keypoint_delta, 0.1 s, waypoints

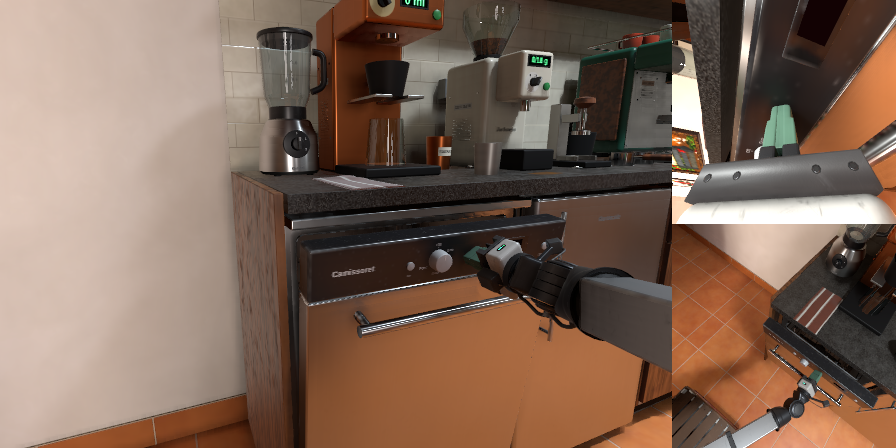R 268 221 713, -37 0 93, 46 87 18, 0. Camera 988, 0 21 98, 100 1 0

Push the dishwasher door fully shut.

R491494526498502499499501499
